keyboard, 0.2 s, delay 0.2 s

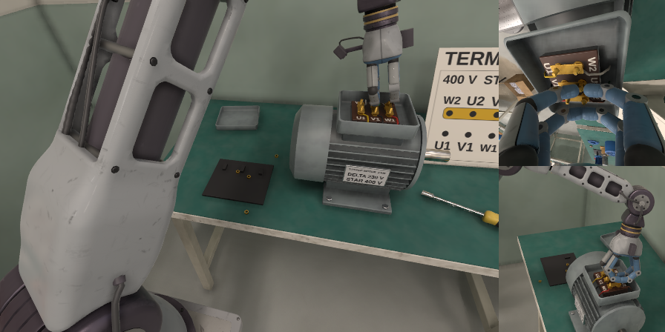R 270 304 504, 20 93 -30, 40 20 89, 5, tips 18 -11 132, 18 10 131, -18 6 129, -18 -5 129. Base. Camera 535, -5 68 73, 100 7 0

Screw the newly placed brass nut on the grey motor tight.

> thumb 0 -19 15 index 0 25 15 middle 0 21 15 ring 0 -21 15
